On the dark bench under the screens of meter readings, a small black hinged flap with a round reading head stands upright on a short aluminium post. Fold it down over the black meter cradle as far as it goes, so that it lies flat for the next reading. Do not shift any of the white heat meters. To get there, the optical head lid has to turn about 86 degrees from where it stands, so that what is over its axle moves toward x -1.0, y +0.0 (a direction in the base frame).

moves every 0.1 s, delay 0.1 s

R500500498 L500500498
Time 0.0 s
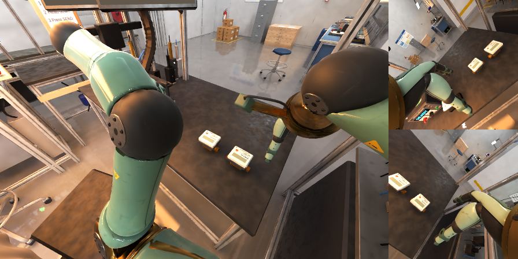C545 R545558301500600500565500576081t513490603i518589604m503590605e554530235 L469558334500600500435500424081t513510603i518411604m503411605e487525279

L500500500501500500500
L500500510506501499500
L499501525513501496500
L497501541520500494500e486498511
L493500553526496492500e481498513
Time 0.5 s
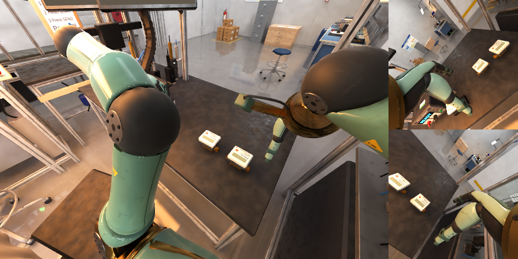C545 R544558302500600500565500576081t513490603i518589604m503590605e554530235 L469559343504599513435512425081t513510603i518411604m503410605e483525282

L487499559530490490500e478500515
L479500559528483490500e476501516
L471504553523476489500e475502516
L467512542515472489500e476504515
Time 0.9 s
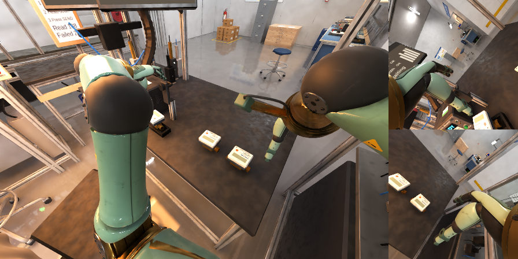C545 R545558302500600500565500576081t513490603i518589604m503590605e554530234 L464558366511587547449546427081t513510603i518411604m503410605e476524286

L467522528507472489500e478505514
L471527516500475490500e481506513
L479525508497481492500e485506511
L487519502496488495500e490505508
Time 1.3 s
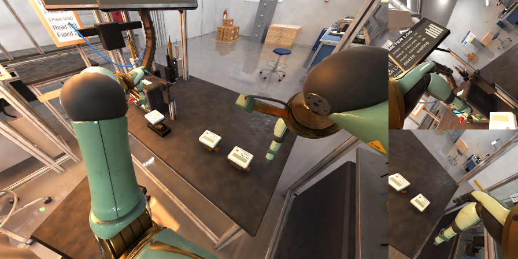C545 R545558301500600500565500576081t513490603i518589604m503590605e554530234 L449568382502580559491559420081t513510603i518411604m503410605e465526292

L494510499498494498500e496503505
Le499502504
L501499498500499500500
L501499498
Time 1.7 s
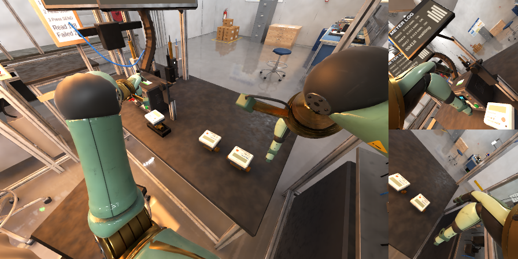C545 R545558301500600500565500576081t513490603i518589604m503590605e554530234 L447572382500582557500557418081t513510603i518411604m503410605e464527292

hold
L502499501499501500500e502503506
L506499507499502501500e506506510
L510499512498502502500e508508514
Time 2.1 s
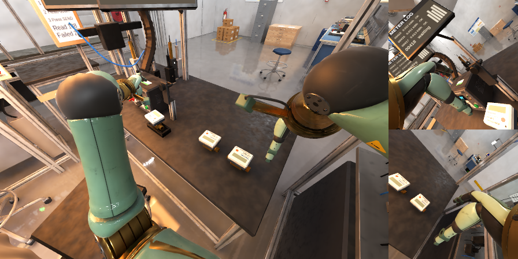C545 R545558301500600500565500576081t513490603i518589604m503590605e554530234 L447572383500582557499557418081t513510603i518411604m503410605e465527293

L513499515497503503500e509510516
L515499516497504503500e506511516
L514499516498503503500
L514499516498504504500
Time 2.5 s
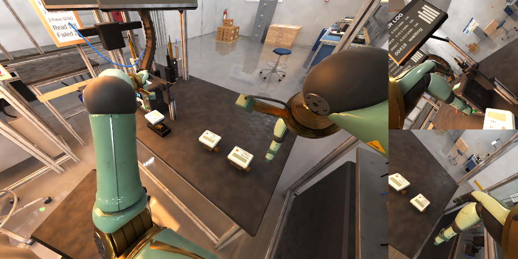C545 R545558301500600500565500576081t513490603i518589604m503590605e554530234 L453572390499585553493553415081t513510603i518411604m503410605e468530298

L513500515497504504500
L512502514497504504500
L512504513498504504500
L511506512498505504500
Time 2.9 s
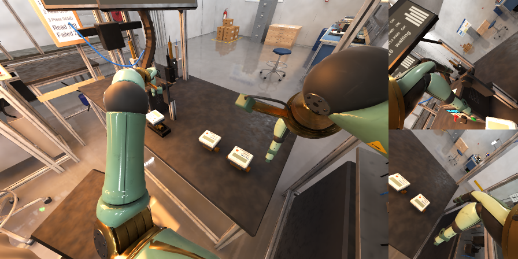C545 R545558301500600500565500576081t513490603i518589604m503590605e554530234 L459573398497587549484548414081t513510603i518411604m503410605e471537306

L509506510498505504500
L506506507498504504500
L505506505498503503500
L504506504498503503500
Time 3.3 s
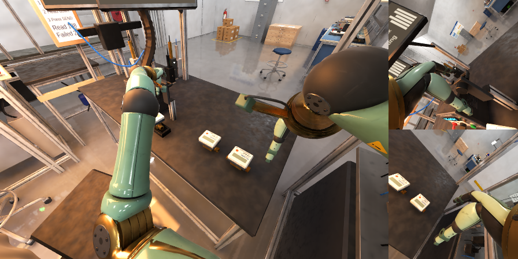C545 R545558301500600500565500576081t513490603i518589604m503590605e554530233 L462575403494589546477544413081t513510603i518411604m503410605e472542310

L502506502499503503500
L501504500500502502500
L501502498
hold
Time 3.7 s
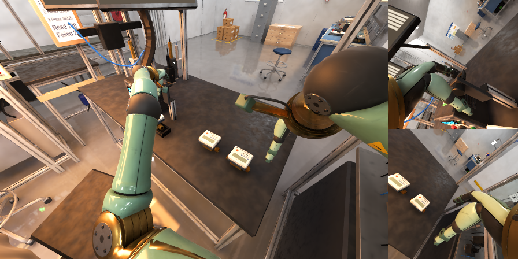C545 R545558301500600500565500576081t513490603i518589604m503590605e554530233 L463578405493589544472541413081t513510603i518411604m503410605e472546313

hold
hold
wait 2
L500499495
L500499494
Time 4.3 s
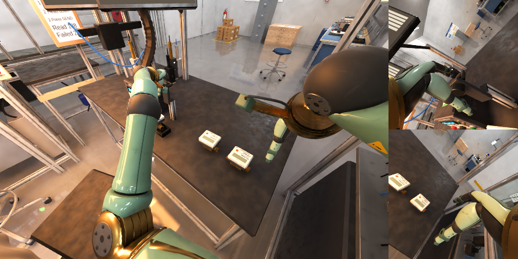C545 R545558301500600500565500576081t513490603i518589604m503590605e554530234 L463578405493589544471541413081t513510603i518411604m503410605e472546313

hold
hold
hold
L501505496
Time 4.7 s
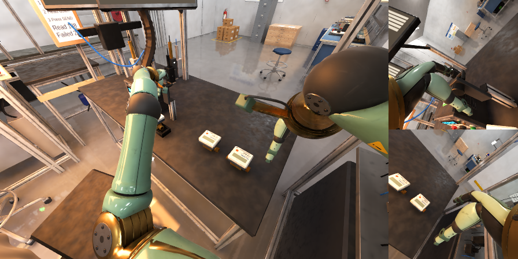C545 R545558301500600500565500576081t513490603i518589604m503590605e554530234 L463577405493589544471541413081t513510603i518411604m503410605e472545312

L501509495
L500510495
L500510495
L499508495
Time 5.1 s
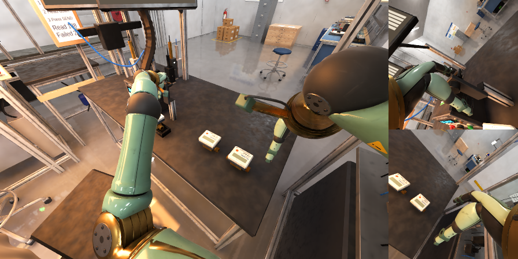C545 R545558301500600500565500576081t513490603i518589604m503590605e554530234 L463582404493589544471541413081t513510603i518411604m503410605e472545312

L497504494
L496502492
L495501491500501500500
L492501490
